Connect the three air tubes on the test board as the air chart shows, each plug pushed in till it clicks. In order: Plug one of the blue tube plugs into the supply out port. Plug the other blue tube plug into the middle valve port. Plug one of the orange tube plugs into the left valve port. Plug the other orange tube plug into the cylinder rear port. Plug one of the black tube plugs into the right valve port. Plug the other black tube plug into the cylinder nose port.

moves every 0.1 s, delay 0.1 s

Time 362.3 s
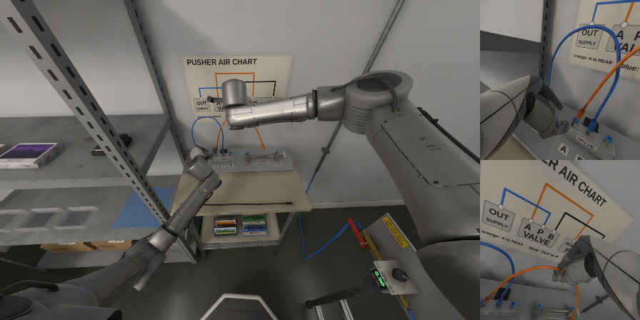C545 R498592411497596527529475593000t518545635i519556636m507548568r489547560e571538328 L460638403534569564577519439015t515471634i517428636m507453580r489457571e428639279 E503544

R500499500t501515495
R500499501t501515495
R499499501t501515495
Rt501515495
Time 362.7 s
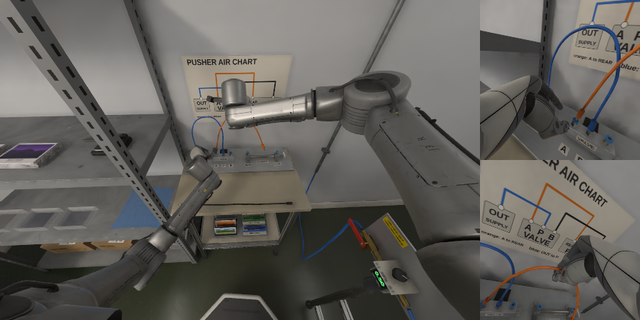C545 R498592412497596526529475593000t518545635i519556636m507548568r489547560e570538328 L460638403534569564577519439015t515471634i517428636m507453580r489457571e428639279 E503544

R500500499t501515495
R501500499t501515495
R501501499t501515495
R501501499t501515495
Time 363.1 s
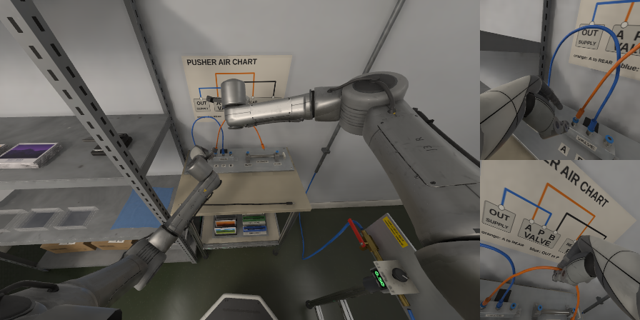C545 R498592412497596526529475593000t518545635i519556636m507548568r489547560e570538328 L460638403534569564577519439015t515471634i517428636m507453580r489457571e428639279 E503544

R501501499t501515495
R501501498t501515495
Rt501515495
R501500499t501515495
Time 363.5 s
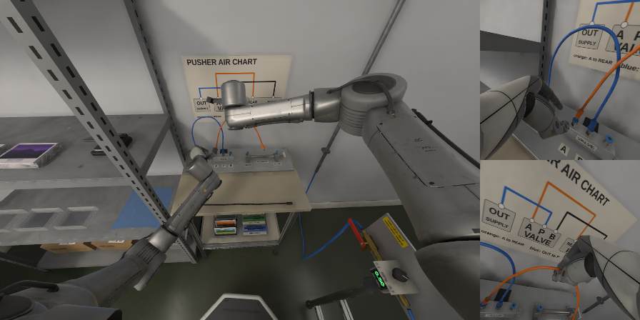C545 R498593413497596526529475593000t518545635i519556636m507548568r489547560e569539329 L460638403534569564577519439015t515471634i517428636m507453580r489457571e428639279 E503544

R500500499t501515495
R500501498t501515495
Rt501515495
R501500499t501515495
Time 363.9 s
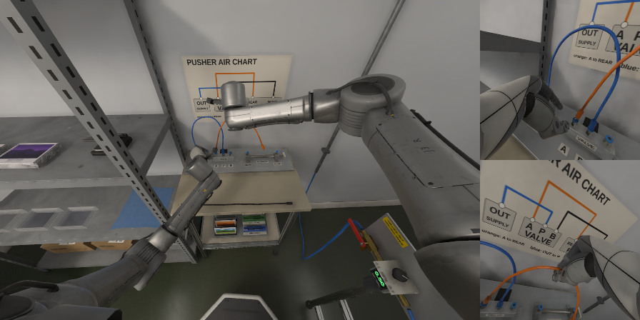C545 R498594413497596527529475593000t518545635i519556636m507548568r489547560e569540329 L460638403534569564577519439015t515471634i517428636m507453580r489457571e428639279 E503544

Rt501515495
Rt501515495
Rt501515495
Rt501515495
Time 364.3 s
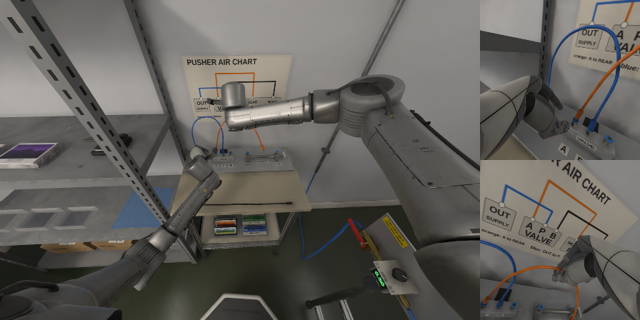C545 R498594413497596527529475593000t518545635i519556636m507548568r489547560e569540329 L460638403534569564577519439015t515471634i517428636m507453580r489457571e428639279 E503544

Rt501515495
Rt501515495
Rt501515495
Rt501515495 Lt500499500i499501500
Rt501515495 L502499500t500498500i500503500
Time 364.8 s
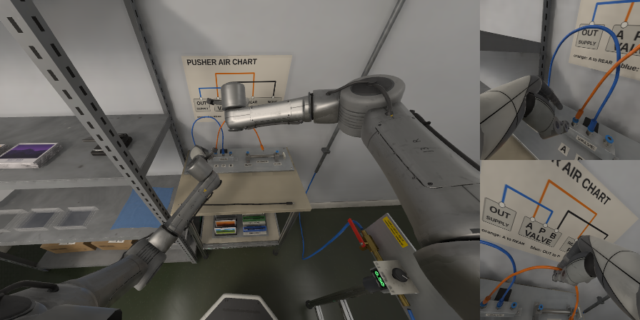C545 R498594413497596527529475593000t518545635i519556636m507548568r489547560e569540329 L460638403534569564577519439015t515471634i517428636m507453580r489457571e428639279 E503544

Rt501515495 L503499502500500499500t500493499i500507498m500500497r500500498
Rt501515495 L504500504t500501500i500501500m500499500r500500501
Rt501515495 L504501505t500501500m500500501r500500501
Rt501515495 L505501507r500500501
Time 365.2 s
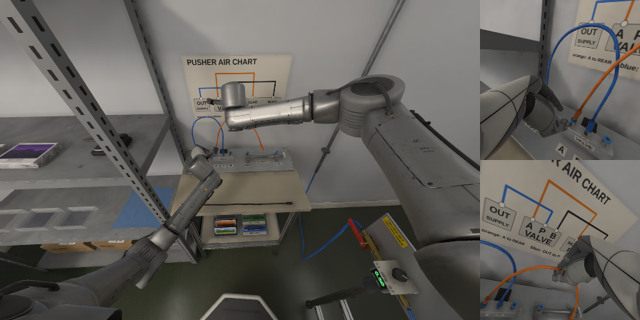C545 R498594413497596527529475593000t518545635i519556636m507548568r489547560e569540329 L461639404534569564577518439010t515468634i517431635m507453579r489457571e429638280 E503544

Rt501515495 L506501508
Rt501515495 L507501509500500499500e504494512
Rt501515495 L506501509e500492514
Rt501515495 L505501510e498491515
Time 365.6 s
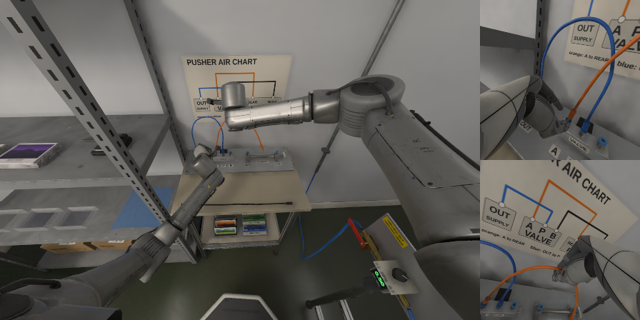C545 R498594413497596527529475592000t518545635i519556636m507548568r489547560e569540329 L463640408535569564577517439012t515470634i517429636m507453580r489457572e431637283 E503544

Rt501515495 L506501510499500499500e499491515
Rt501515495 L506502508
R501499498t501515495 L505500507
Rt501515495 L504501505
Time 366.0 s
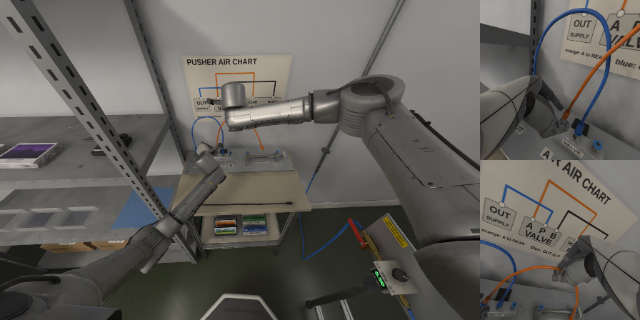C545 R498594413497596527529475593000t518545635i519556636m507548568r489547560e569540329 L466641413535569563578516439012t515470634i517429636m507453580r489457572e431634288 E503544

Rt501515495 L504499504
Rt501515495 L502499502
Rt501515495
Rt501515495
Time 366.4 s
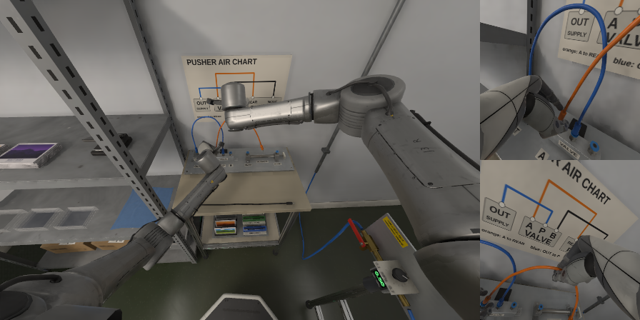C545 R498594412497596527529475592000t518545635i519556636m507548568r489547560e569540329 L467641415535569563578516439012t515470634i517429636m507453580r489457572e432633290 E503544

Rt501515495
Rt501515495 Li500502500
Rt501515495 Lt500499500i500502499
Rt501515495 L500500499501500500500t500495499i500507498m500500498r500500498
Rt501515495 L500501500t500499500i499500500m500499500r500500499
Rt501515495 Lt500499500i500501500
Rt501515495 Lt500496499i501504499m500500498r500500498
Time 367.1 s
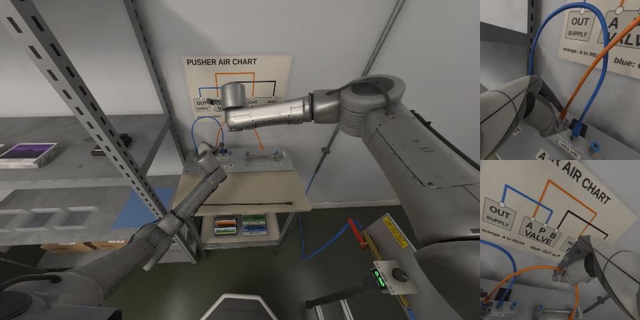C545 R498594412497596527529475593000t518545635i519556636m507548568r489547560e569540329 L466642415535569564578517439007t516467633i517434635m507453579r489457570e432633290 E503544

Rt501515495 L500499499t500501500i500498500m500500501r500500501
Rt501515495 Lt500501501
Rt501515495 Li499496501
Rt501515495 Lt500501501
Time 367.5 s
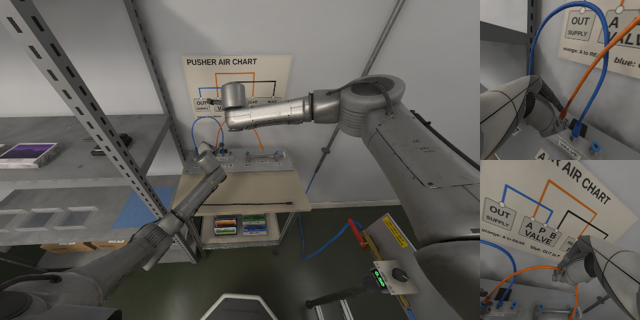C545 R498595412497596527529475593000t518545635i519556636m507548568r489547560e569540329 L466642415535568564578517439008t516467634i517432635m507453580r489457571e432633290 E503544

Rt501515495 Lt500497500i500503500
Rt501515495 Lt501494500i500504500
Rt501515495 Li500504500
Rt501515495 Lt501495500i501504500
Rt501515495 Lt501495500i501504500
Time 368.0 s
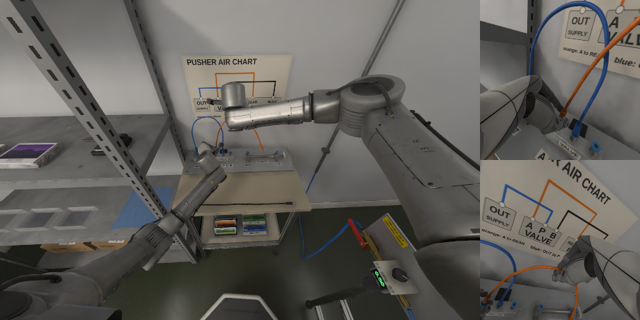C545 R498595412497596527529475593000t518545635i519556636m507548568r489547560e569540329 L466642415535568564578517439004t516463634i517435635m507453581r489457571e432633290 E503544

Rt501515495 Lt500499500i500501500
Rt501515495 Lt500495498i500504498m500500499r500500499
Rt501515495 Lt501491497i501509497m500500496r500500497
Rt501515495 Lt501488496i502511496
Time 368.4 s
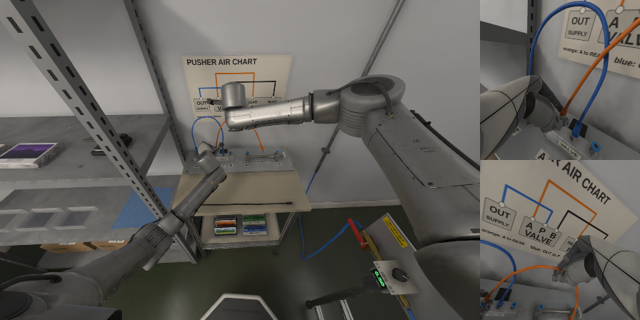C545 R498594412497596527529475593000t518545635i519556636m507548568r489547560e569540329 L466642415535568564578517439002t516462635i517436635m507453580r489457571e432633290 E503544

Rt501515495 Lt501489496m500500497r500500497
Rt501515495 Lt501489496m500500497r500500497
Rt501515495 Lt501489497m500500497r500500497
Rt501515495 Lt501489497i501510497m500500497r500500497
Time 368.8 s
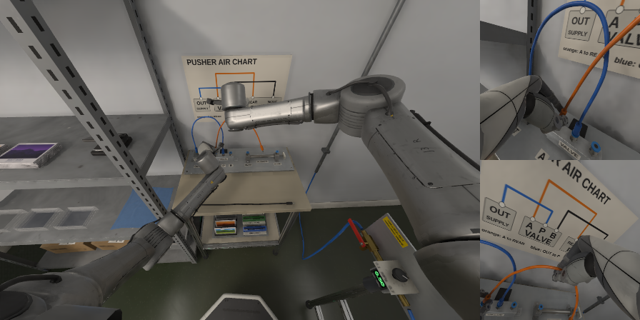C545 R498595412497596527529475593000t518545635i519556636m507548568r489547560e569540329 L466642415535568564578517439000t517461634i517437635m507452576r489456567e432633290 E503544

R500499499t501515495 L500499499500500498500t501489497m500500497r500499497
R499499499t501515495 L499499499499499494500
R498499499t501515495 L497500499499499491500t501489497m500500497r500499497
R498500499t501515495 L496500500498500490500e496498501
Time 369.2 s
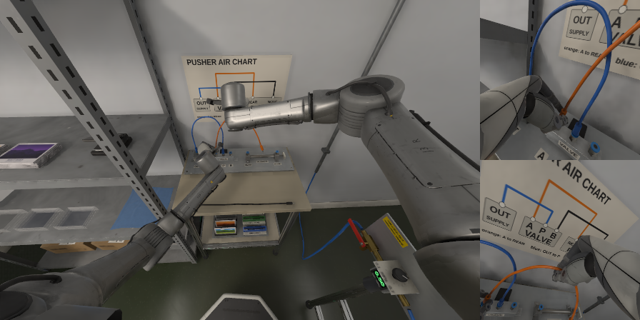C545 R497595413497596526529475593000t518545635i519556636m507548568r489547560e569540329 L466642415538567563578513439000t517461634i517437635m507452572r489456563e432633289 E503544

R498500499t501515495 L496500499498500491500t501489497m500500497r500499498
R499501499t501515495 L497500499499500494500t501489496m500500497
R500502499t501515495 L499501499499500497500
R500503499t501515495 L500502500t501489496m500499499r500499499
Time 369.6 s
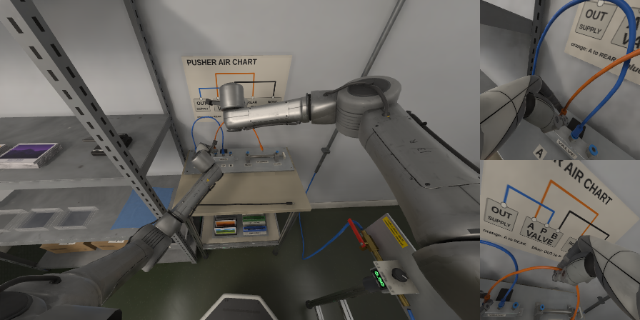C545 R496595413497596527529475592000t518545635i519556636m507548568r489547560e568541329 L465642415546563562579502439000t517461634i517437635m507452569r489455561e431634289 E503544

R500504499t501515495
R501503498t501515495 L501501499
R501501498t501515495
Rt501515495 L500501499
